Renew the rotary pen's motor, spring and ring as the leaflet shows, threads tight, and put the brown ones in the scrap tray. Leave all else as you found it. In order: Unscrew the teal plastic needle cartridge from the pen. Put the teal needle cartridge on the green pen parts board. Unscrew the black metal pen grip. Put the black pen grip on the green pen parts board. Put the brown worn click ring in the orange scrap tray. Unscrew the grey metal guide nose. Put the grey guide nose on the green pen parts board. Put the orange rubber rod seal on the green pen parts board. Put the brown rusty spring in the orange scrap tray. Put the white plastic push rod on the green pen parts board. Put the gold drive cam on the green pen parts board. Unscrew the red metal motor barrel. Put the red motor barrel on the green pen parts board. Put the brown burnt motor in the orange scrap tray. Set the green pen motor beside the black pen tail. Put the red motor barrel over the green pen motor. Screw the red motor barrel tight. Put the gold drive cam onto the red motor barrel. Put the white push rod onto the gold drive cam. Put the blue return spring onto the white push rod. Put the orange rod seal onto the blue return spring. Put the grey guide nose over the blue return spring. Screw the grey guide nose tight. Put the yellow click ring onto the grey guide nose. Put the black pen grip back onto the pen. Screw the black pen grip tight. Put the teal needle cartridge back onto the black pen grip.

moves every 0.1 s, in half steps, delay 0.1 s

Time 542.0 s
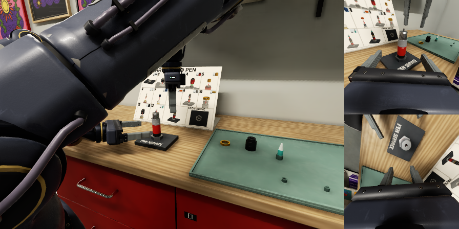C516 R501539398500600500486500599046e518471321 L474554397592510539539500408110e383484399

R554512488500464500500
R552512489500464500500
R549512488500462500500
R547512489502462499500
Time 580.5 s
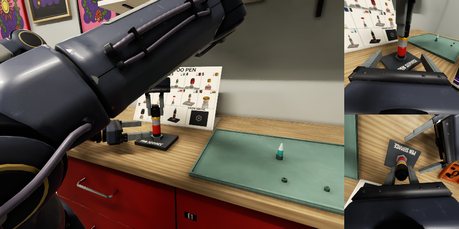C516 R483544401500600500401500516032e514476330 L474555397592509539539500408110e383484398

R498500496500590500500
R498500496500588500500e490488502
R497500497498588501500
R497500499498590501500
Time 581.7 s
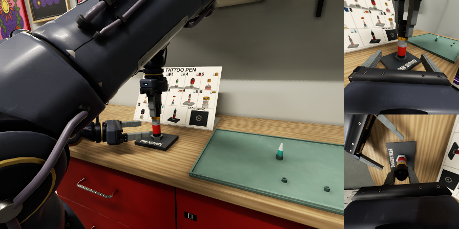C516 R483544401500600500554500584032e506465329 L474555398592510539539500408110e383484399

R497500497500552500500e494496502
R497500497500528500500
R499500498500510500500
hold
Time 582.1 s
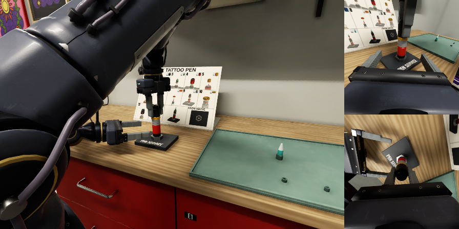C516 R483544401500600500578500563032e505464329 L474555397592510539539500408110e383484399

hold
R499500498500500500514
R499500498500500500513
hold
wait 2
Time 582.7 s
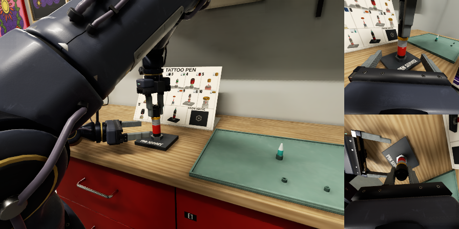C516 R483544401500600500578500563042e505464329 L474555397592510539539500408110e383484399

R499498498
R499496498500498500500
R497496499500484500500
R497498499500468500500
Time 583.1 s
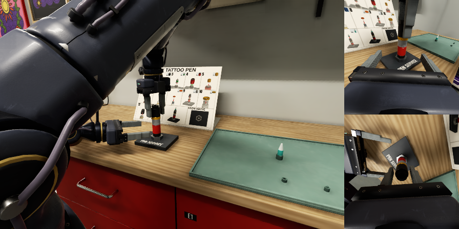C516 R483544401500600500575500566045e505464329 L474555397592510539539500408110e383484399

R499498498500456500500
R501498497500448500500
R499498498500426500500e517520504
R499498498500404500500
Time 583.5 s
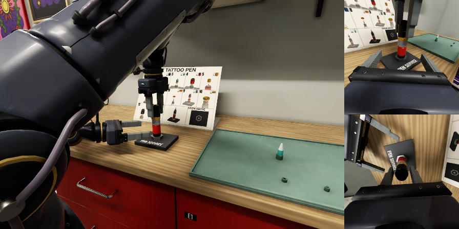C516 R483543401500600500542500591045e508466329 L474555397592510539539500408110e383484399

R499498498500392500500
R499498498500392500500e517524504
R497500499500392500500
R499500498500390500500
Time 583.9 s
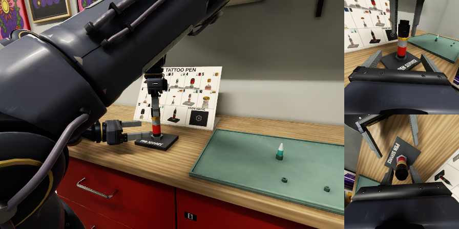C516 R483544401500600500464500593045e511471329 L474555397592510539539500408110e383484399

R499498498500390500500e515524505
R498498496500392500500
R497500499500394500500e514526507
R497500499500392500500
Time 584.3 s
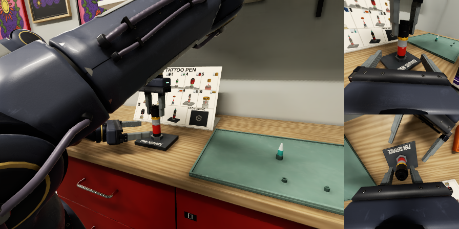C516 R483543401500600500408500540045e514475330 L474555397592510539539500408110e383484399

R497500499500390500500e511526506
R499498498502390499500
R498498496500390500500e510524504
R498498496500394500500
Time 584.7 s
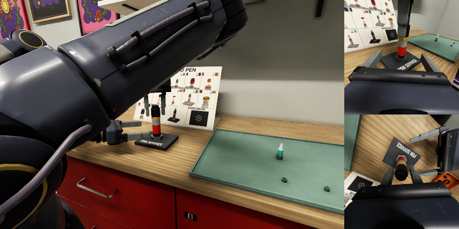C516 R483543401500600500408500460045e517480330 L474555397592510539539500408110e383484399

R501500497500394500500e509524505
R499500498502390499500
R499498498502390499500e507522506
R497498499500392500500
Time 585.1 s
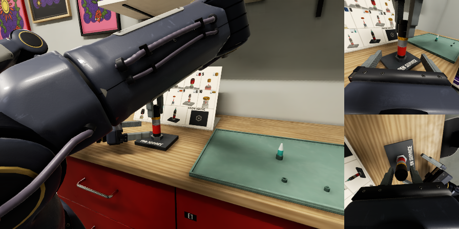C516 R483543401500600500464500407045e519484331 L474555397592510539539500408110e383484398

R499500498499390498500e506522508
R497498499500390500500
R499498498500390500500e504520505
R499498498502394499500
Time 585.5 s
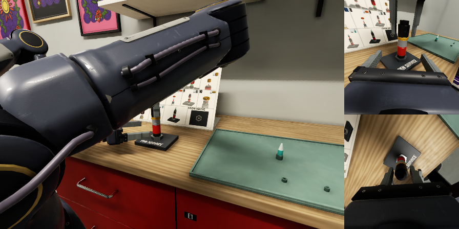C516 R483543401500600500543500410045e520488332 L474555398592510539539500408110e383484399

R497500497502394499500e504520505
R497500497500392500500
R499500498500392500500e502518506
R499498498500394500500
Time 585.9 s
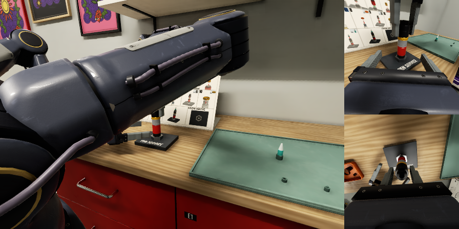C516 R483544401500600500595500468045e520491332 L474555397592510539539500408110e383484399

R499498498500414500500e502516506
R500498500500438500500
R500500500500466500500
R499498498
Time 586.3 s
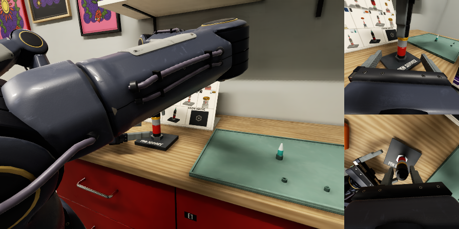C516 R483544401500600500599500515045e521493333 L474555397592510539539500408110e383484399

hold
R499498498500500500460
R499500498500500500460
R499500498500500500460
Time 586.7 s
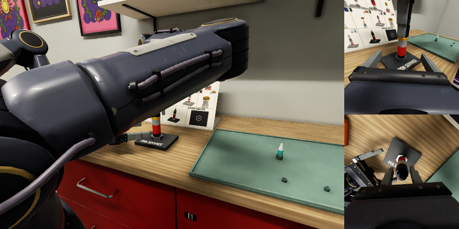C516 R483544401500600500599500516038e521493333 L474555397592510539539500408110e383484399

R499498498500500500462
hold
hold
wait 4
R497500499502516499500
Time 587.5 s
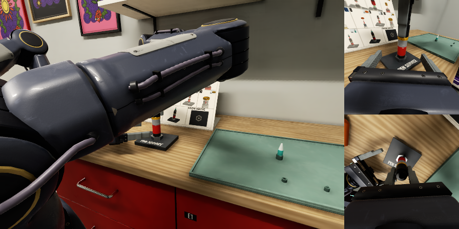C516 R483544401500600500599500516032e521493333 L474555397592510539539500408110e383484399

R497500497502532499500
R497500499500540500500
R497500499500546500500e497502503
R499500498500562500500
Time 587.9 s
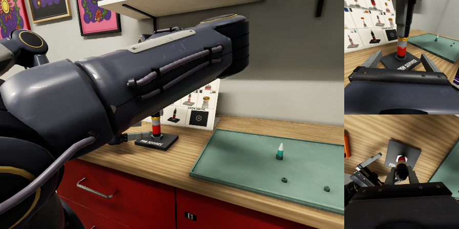C516 R483544401500600500599500488032e521492333 L474555397592510539539500408110e383484399

R499500498500580500500
R499500498500588500500e497490499
R499500498500588500500
R499500498500590500500
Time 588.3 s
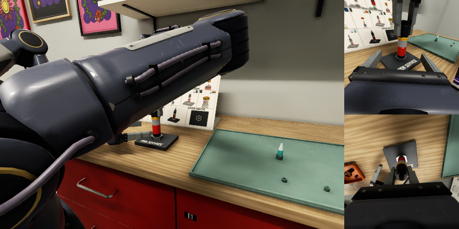C516 R483544401500600500574500433032e520490332 L474555397592510539539500408110e383484399

R499500498500590500500e496492500
R499500498500590500500
R499500498500588500500
R499500498499588498500e494488502
